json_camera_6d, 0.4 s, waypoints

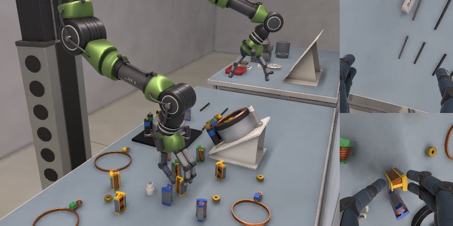R 28 185 906, 26 95 16, 72 -9 -69, 34, tips 0 -26 146, 12 25 147, -12 25 147. L 333 -157 1362, 0 92 38, -97 -9 22, 126, tips 0 75 145, 12 -74 147, -12 -74 147. Base. Camera 1365, 0 -92 -38
{"right": {"position": [0.028, 0.185, 0.906], "rotation": [0.639, -0.295, 0.710, 0.723, -0.085, -0.686], "gripper": 0.034, "thumb": [0.000, -0.026, 0.146], "index": [0.012, 0.025, 0.147], "middle": [-0.012, 0.025, 0.147]}, "left": {"position": [0.333, -0.157, 1.362], "rotation": [-0.240, 0.372, -0.897, -0.971, -0.094, 0.221], "gripper": 0.126, "thumb": [0.000, 0.075, 0.145], "index": [0.012, -0.074, 0.147], "middle": [-0.012, -0.074, 0.147]}, "base": [0.000, 0.000, 0.000]}

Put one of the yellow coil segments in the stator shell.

{"right": {"position": [0.027, 0.185, 0.906], "rotation": [0.639, -0.295, 0.710, 0.723, -0.085, -0.686], "gripper": 0.011, "thumb": [0.000, -0.018, 0.144], "index": [0.012, 0.018, 0.145], "middle": [-0.012, 0.017, 0.146]}, "left": {"position": [0.332, -0.157, 1.362], "rotation": [-0.240, 0.371, -0.897, -0.971, -0.096, 0.220], "gripper": 0.126, "thumb": [0.000, 0.075, 0.145], "index": [0.012, -0.074, 0.147], "middle": [-0.012, -0.074, 0.147]}, "base": [0.000, 0.000, 0.000]}
